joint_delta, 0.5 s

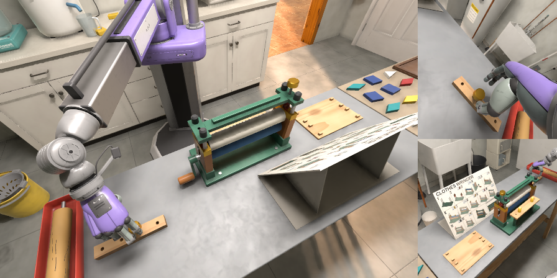R joints 6 84 238 29 -59 -54, 837 5 93, -1 0 -100, 78 62 -1, 51, tips 15 15 122, 24 80 123, 6 80 123, -9 32 78, -19 32 70. Torso joints 654. Base. Camera 991 240 586, -65 -4 -76, 2 100 -7

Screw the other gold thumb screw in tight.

R499482504505516491499t500500500m500500500r500500499l500500500
